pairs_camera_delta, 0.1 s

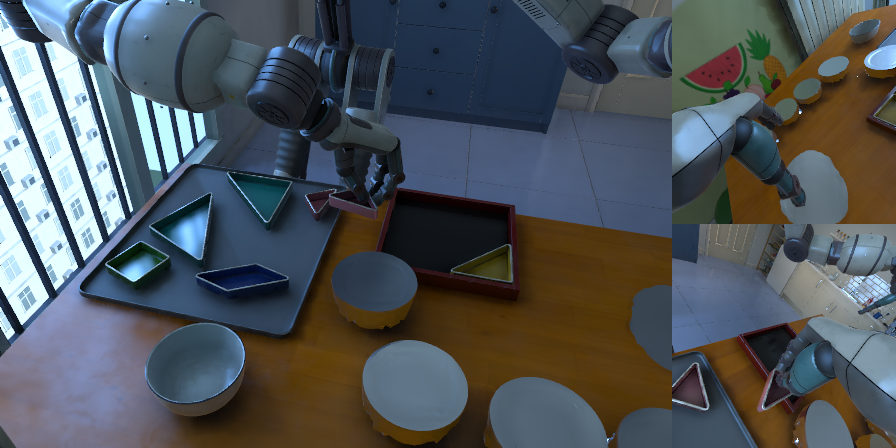R 56 -54 851, 9 76 64, 96 -24 15, 0, tips 21 49 153, 30 66 154, 6 67 154. L 517 -14 631, -2 79 62, 53 -51 67, 119, tips 21 13 152, 30 -130 154, 6 -130 154. Camera 596, 2 -79 -62

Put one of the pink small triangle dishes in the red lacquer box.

R: position x=+33 y=+15 z=-10 rotation rx=+0.0 ry=-5.7 rz=-4.2 thumb thumb_x=+1 thumb_y=+16 thumb_z=-6 index index_x=+0 index_y=-11 index_z=-4 middle middle_x=+0 middle_y=-6 middle_z=-3 | L: position x=+0 y=+0 z=+0 rotation rx=-0.1 ry=-0.1 rz=+0.1
